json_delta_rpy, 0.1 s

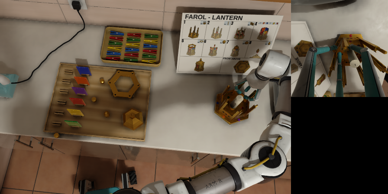R 415 -764 979, 3 -3 -100, -61 79 -4, 19, tips 0 -16 200, 14 8 200, -14 8 199. Base. Camera 63 -264 2041, 36 -6 -93, -16 -99 0

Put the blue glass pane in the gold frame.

{"arm": {"position": {"x": 0.0, "y": 0.5, "z": 17.3}, "grip": 0.12}}
